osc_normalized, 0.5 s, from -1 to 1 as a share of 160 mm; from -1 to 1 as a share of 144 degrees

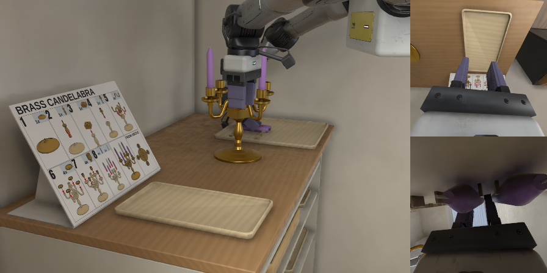R 319 -531 891, -72 25 -64, -33 -95 0, 27. L 400 227 1132, 1 0 -100, 44 90 0, 38. Base. Camera 431 1236 1321, 5 -96 -26, -100 -5 1

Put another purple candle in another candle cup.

[-0.001, -0.001, 0.000, 0.000, 0.000, 0.000, 1.00, 0.000, 0.000, 0.000, 0.000, 0.000, 0.000, 0.19, 0.000, 0.000, 0.000]
